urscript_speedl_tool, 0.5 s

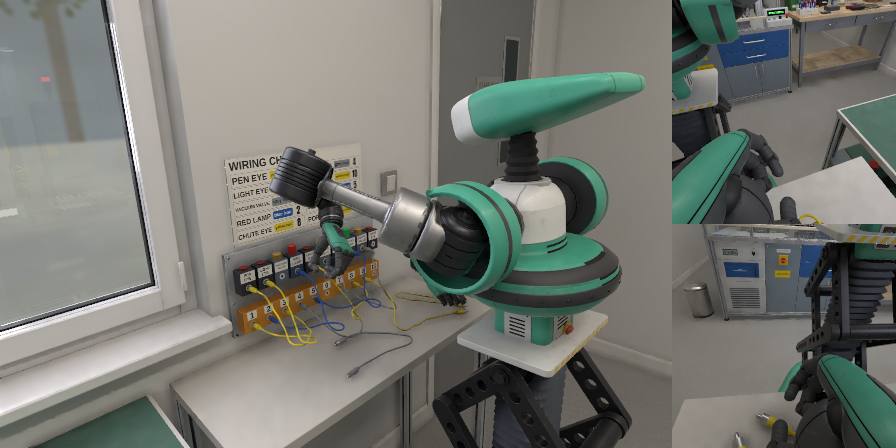R 367 618 1234, 51 84 17, 31 1 -95, 12, tips 18 28 107, 17 66 108, 7 44 74, -10 40 66, -21 39 60. L -56 387 929, -45 84 -29, -65 -9 75, 13, tips 18 -27 106, 17 -67 107, 7 -43 74, -10 -40 66, -21 -39 59. Base. Camera 666, -1 27 96, 100 5 0

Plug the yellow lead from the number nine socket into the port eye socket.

speedl(in_tool([-0.015, 0.004, 0.036, -0.07, 0.00, 0.07]), a=5) # right
rq_move(224) # right
set_thumb([0.000, 0.000, 0.000]) # right
set_index([0.000, 0.000, 0.000]) # right
set_middle([0.000, 0.000, 0.000]) # right
set_ring([0.000, 0.000, 0.000]) # right
set_little([0.000, 0.000, 0.000]) # right
speedl(in_tool([0.000, 0.000, 0.000, 0.00, 0.00, 0.00]), a=5) # left
rq_move(221) # left
set_thumb([0.000, 0.000, 0.000]) # left
set_index([0.000, 0.000, 0.000]) # left
set_middle([0.000, 0.000, 0.000]) # left
set_ring([0.000, 0.000, 0.000]) # left
set_little([0.000, 0.000, 0.000]) # left
set_base([0.000, 0.000, 0.000])
